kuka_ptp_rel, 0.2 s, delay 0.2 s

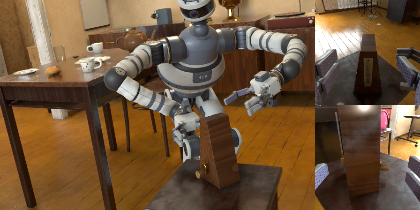R joints 122 47 48 123 152 -84 -56, 546 -200 595, 99 2 -13, 2 -100 0, 120. L joints 123 18 85 60 -19 -36 -78, 624 -91 707, 20 -93 -29, -98 -21 1, 96. Torso joints 202. Camera 1646 -574 1063, -94 21 -28, 25 96 -13

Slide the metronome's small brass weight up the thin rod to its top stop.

R: PTP_REL {A1 1.54, A2 0.46, A3 -0.24, A4 1.35, A5 -0.10, A6 -0.73, A7 -0.49}
L: PTP_REL {A1 2.37, A2 0.86, A3 -1.26, A4 2.19, A5 1.01, A6 1.33, A7 -0.01}
SET_torso({t1 -18.4})
